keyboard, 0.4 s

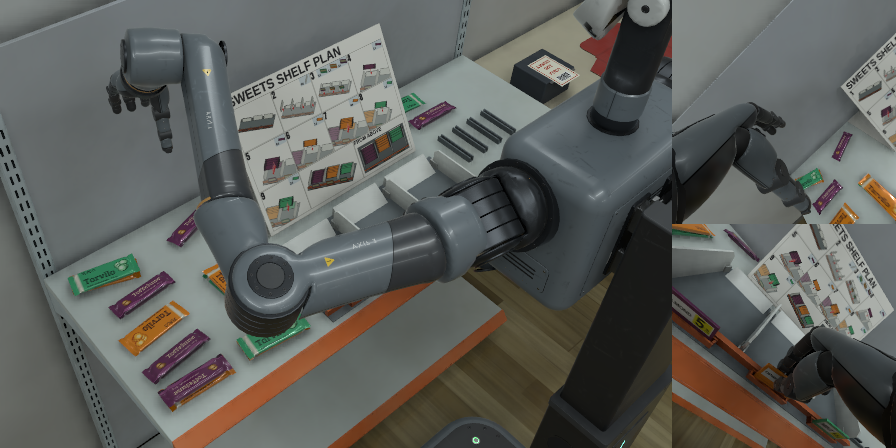R 203 1144 1033, 5 99 16, -67 -9 74, 0, tips 17 39 123, 24 53 125, 6 54 125, -14 42 56. L -263 796 961, -1 100 1, 52 1 -85, 96, tips 17 13 122, 29 -106 123, 6 -107 125, -18 -107 121. Base. Camera 1194, 2 73 69, 100 -3 0

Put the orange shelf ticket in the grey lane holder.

R> f7 s1 k2 j2
